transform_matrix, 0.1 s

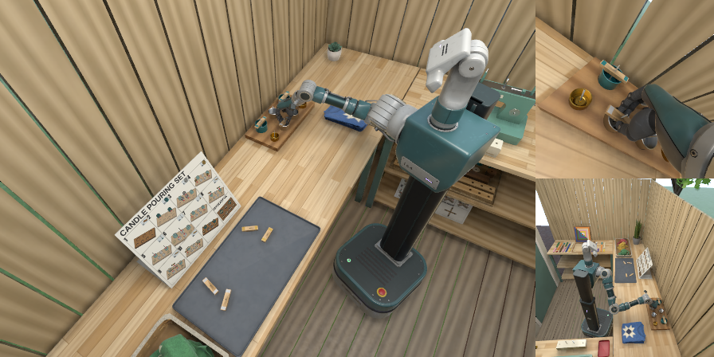R 78 -679 68, 6 3 -100, 35 -94 -1, 15, tips 15 32 124, 24 62 125, 7 62 125, -10 41 61, -21 40 55. Base. Camera 835 265 1187, -34 -51 -79, -78 62 -6
matrix: 0.935 0.349 0.057 0.078 0.348 -0.937 0.026 -0.679 0.062 -0.005 -0.998 0.068; gripper: 0.015; thumb: 0.015 0.032 0.124; index: 0.024 0.062 0.125; middle: 0.007 0.062 0.125; ring: -0.010 0.041 0.061; little: -0.021 0.040 0.055
base: 0.000 0.000 0.000

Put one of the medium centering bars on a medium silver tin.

matrix: 0.937 0.349 -0.007 0.081 0.349 -0.937 0.000 -0.678 -0.007 -0.002 -1.000 0.067; gripper: 0.000; thumb: 0.015 0.037 0.123; index: 0.024 0.060 0.124; middle: 0.007 0.059 0.124; ring: -0.010 0.041 0.062; little: -0.021 0.040 0.054
